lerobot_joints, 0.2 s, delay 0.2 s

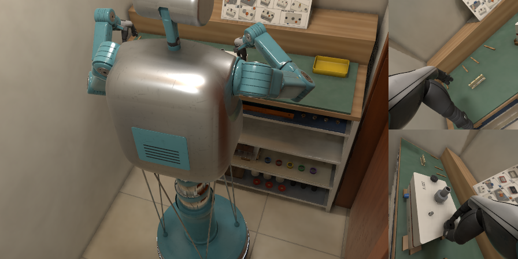R joints 50 25 -50 97 42 -70 13, 530 -77 935, 2 1 -100, 79 62 2, 12, tips 16 28 124, 15 66 125, 7 44 63. L joints 23 34 17 107 37 -94 -4, 482 438 992, 0 0 -100, -100 0 0, 96, tips 15 12 123, 21 -106 124, 4 -106 125. Torso joints 350. Base. Camera -765 -413 1984, 60 29 -74, 32 -94 -10
{"right_j1.pos": 50.1, "right_j2.pos": 25.4, "right_j3.pos": -49.8, "right_j4.pos": 97.3, "right_j5.pos": 41.8, "right_j6.pos": -70.4, "right_j7.pos": 12.8, "right_grip.pos": 12, "right_thumb_x.pos": 15.7, "right_thumb_y.pos": 28.3, "right_thumb_z.pos": 123.9, "right_index_x.pos": 15.2, "right_index_y.pos": 65.7, "right_index_z.pos": 125.1, "right_middle_x.pos": 6.7, "right_middle_y.pos": 44.1, "right_middle_z.pos": 63.4, "left_j1.pos": 22.9, "left_j2.pos": 33.7, "left_j3.pos": 17.4, "left_j4.pos": 106.8, "left_j5.pos": 36.9, "left_j6.pos": -94.1, "left_j7.pos": -4.4, "left_grip.pos": 100, "left_thumb_x.pos": 15.2, "left_thumb_y.pos": 12.0, "left_thumb_z.pos": 123.1, "left_index_x.pos": 21.2, "left_index_y.pos": -105.7, "left_index_z.pos": 124.2, "left_middle_x.pos": 4.1, "left_middle_y.pos": -106.2, "left_middle_z.pos": 125.3, "t1.pos": 349.8, "forward.pos": 0.0, "left.pos": 0.0, "turn_left.pos": 0.0}

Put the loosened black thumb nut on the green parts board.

{"right_j1.pos": 55.1, "right_j2.pos": 25.9, "right_j3.pos": -50.8, "right_j4.pos": 86.7, "right_j5.pos": 65.0, "right_j6.pos": -67.5, "right_j7.pos": -20.6, "right_grip.pos": 0, "right_thumb_x.pos": 16.0, "right_thumb_y.pos": 37.6, "right_thumb_z.pos": 121.5, "right_index_x.pos": 17.0, "right_index_y.pos": 56.8, "right_index_z.pos": 122.4, "right_middle_x.pos": 6.7, "right_middle_y.pos": 44.1, "right_middle_z.pos": 63.3, "left_j1.pos": 22.9, "left_j2.pos": 33.7, "left_j3.pos": 17.3, "left_j4.pos": 106.8, "left_j5.pos": 36.9, "left_j6.pos": -94.1, "left_j7.pos": -4.4, "left_grip.pos": 100, "left_thumb_x.pos": 15.1, "left_thumb_y.pos": 12.0, "left_thumb_z.pos": 123.1, "left_index_x.pos": 21.2, "left_index_y.pos": -105.7, "left_index_z.pos": 124.2, "left_middle_x.pos": 4.1, "left_middle_y.pos": -106.2, "left_middle_z.pos": 125.3, "t1.pos": 349.8, "forward.pos": 0.0, "left.pos": 0.0, "turn_left.pos": 0.0}
